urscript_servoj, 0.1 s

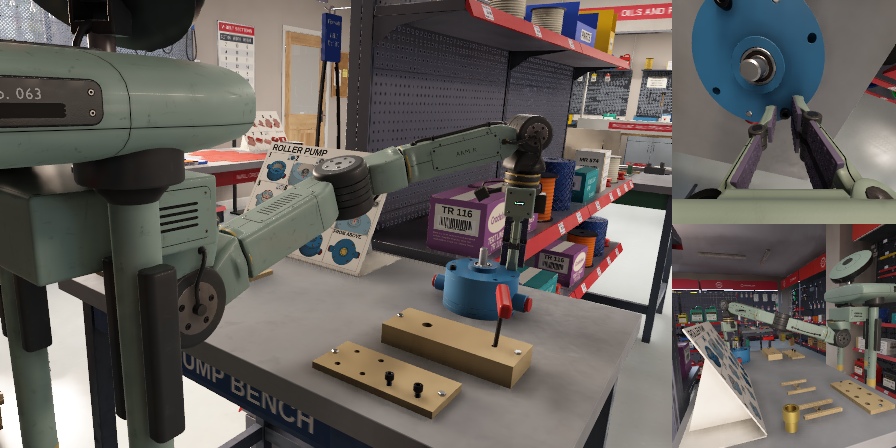R joints -2 108 86 45 -100 -105 27, 838 -246 98, 0 0 -100, 95 31 0, 18. Torso joints 594. Base. Camera -161 -561 399, 78 58 -24, 61 -79 3
servoj([-0.0281, 1.8774, 1.5004, 0.7832, -1.7391, -1.8344, 0.4645])
rq_move(216)
set_torso([0.594])
set_base([0.000, 0.000, 0.0000])

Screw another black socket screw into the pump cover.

servoj([-0.0209, 1.8919, 1.5349, 0.7691, -1.7696, -1.8249, 0.0199])
